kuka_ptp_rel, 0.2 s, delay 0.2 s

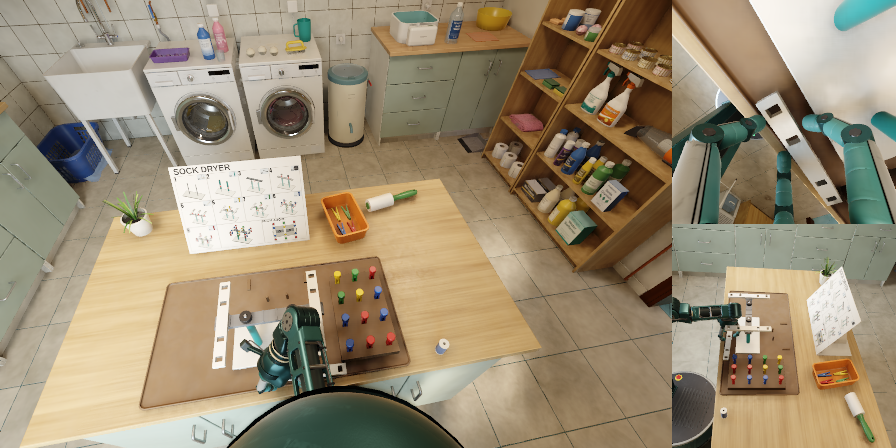R joints -19 1 92 39 -107 76, 313 152 886, -2 -1 -100, 66 -76 -1, 51, tips 0 -33 152, 29 17 152, -29 17 152. Torso joints 843. Base. Head 5 49. Camera 107 6 1735, 66 5 -75, 8 -100 0

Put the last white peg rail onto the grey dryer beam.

PTP_REL {A1 0.02, A2 0.11, A3 0.15, A4 0.06, A5 -0.24, A6 0.17}
GRIP(29.2)
SET_thumb({thumb_x 0.0, thumb_y 5.8, thumb_z -0.1})
SET_index({index_x -4.1, index_y -2.6, index_z 0.0})
SET_middle({middle_x 5.4, middle_y -2.7, middle_z -0.2})
